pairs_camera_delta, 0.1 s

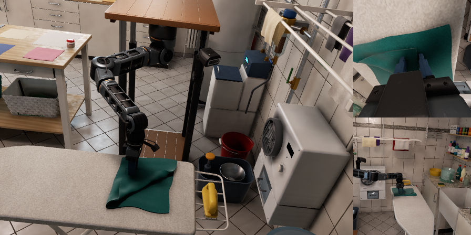R -184 218 1198, -13 90 42, 9 -41 91, 36. Camera 1769, 11 -83 -55

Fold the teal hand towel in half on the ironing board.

position x=+0 y=-3 z=-7 rotation rx=-5.3 ry=-0.7 rz=-0.1
